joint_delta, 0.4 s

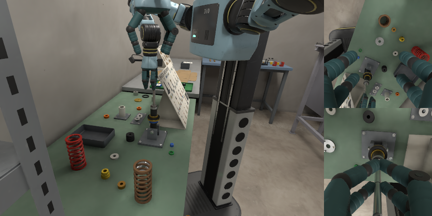R joints 111 17 -120 119 -83 60 30, 333 -23 273, 0 1 -100, -42 -91 0, 0, tips 19 -3 130, 19 7 131, -19 9 130, -19 -10 131. L joints 105 67 -82 116 -75 106 48, 402 265 465, 0 0 -100, 100 -8 0, 55, tips 19 36 131, 19 -36 131, -19 -36 131, -19 36 131. Torso joints 810. Base. Camera 522 731 511, -29 -87 -40, -95 30 3

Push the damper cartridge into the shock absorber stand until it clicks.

R499501499499499500499527t500482501i500514500m500515501r500486501 L500501500500500500500501t500500500i500500500m500500500r500500500 B500500500
